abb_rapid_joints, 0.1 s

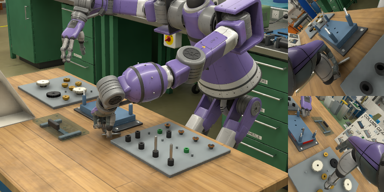R joints 107 79 -68 121 83 -66 18, 475 -268 162, 0 0 -100, 90 43 0, 96, tips 15 -12 123, 24 105 124, 6 106 125, -10 40 66. L joints 102 17 -67 30 103 -90 -99, 608 133 0, 1 0 -100, 32 95 0, 0, tips 18 -36 106, 19 -54 108, 7 -44 66, -10 -41 58. Torso joints 404. Base. Camera 1408 1310 662, -59 -73 -34, -78 63 1
T_ROB_R: MoveAbsJ [107.3,78.7,-67.6,120.9,83.1,-65.7,18.0], vmax, fine, tool0;
T_ROB_R: g_MoveTo 96.0;
T_ROB_R: Set_thumb [15.0,-12.3,123.0];
T_ROB_R: Set_index [23.9,105.4,124.3];
T_ROB_R: Set_middle [5.9,106.2,125.3];
T_ROB_R: Set_ring [-10.1,40.0,66.1];
T_ROB_L: MoveAbsJ [102.0,16.7,-67.1,30.0,103.4,-90.4,-99.1], vmax, fine, tool0;
T_ROB_L: g_MoveTo 0.0;
T_ROB_L: Set_thumb [17.8,-36.4,106.0];
T_ROB_L: Set_index [18.8,-53.7,107.9];
T_ROB_L: Set_middle [6.6,-43.5,65.6];
T_ROB_L: Set_ring [-10.1,-41.4,57.5];
Set_torso [404.0];
Set_base [0.0,0.0,0.0];

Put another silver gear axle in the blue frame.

T_ROB_R: Set_thumb [14.9,-11.9,123.1];
T_ROB_R: Set_index [23.1,105.7,124.2];
T_ROB_R: Set_ring [-10.2,39.7,66.5];
T_ROB_L: MoveAbsJ [102.4,17.4,-66.8,31.6,103.4,-90.9,-97.8], vmax, fine, tool0;
T_ROB_L: g_MoveTo 0.3;
T_ROB_L: Set_thumb [18.4,-40.5,104.2];
T_ROB_L: Set_index [19.8,-48.7,105.9];
T_ROB_L: Set_middle [6.6,-43.6,63.1];
T_ROB_L: Set_ring [-10.0,-41.8,56.7];
Set_base [-0.1,0.0,0.0];
